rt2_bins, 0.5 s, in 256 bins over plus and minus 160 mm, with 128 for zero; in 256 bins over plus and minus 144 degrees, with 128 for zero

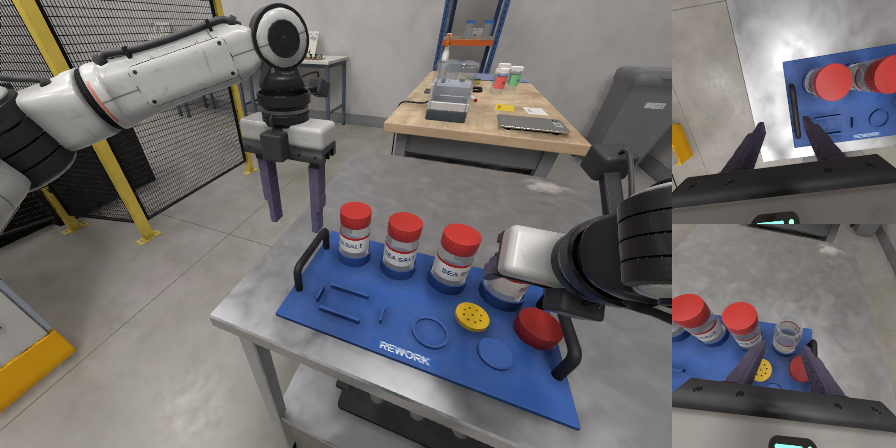R 488 -130 97, 64 -4 -76, -5 -100 1, 67. L 489 223 119, -1 0 -100, -4 -100 0, 70. Base. Camera 151 29 389, 76 27 -59, 34 -94 0

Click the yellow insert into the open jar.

0 117 151 108 129 151 128 120 128 128 128 128 128 128 116 128 128 128
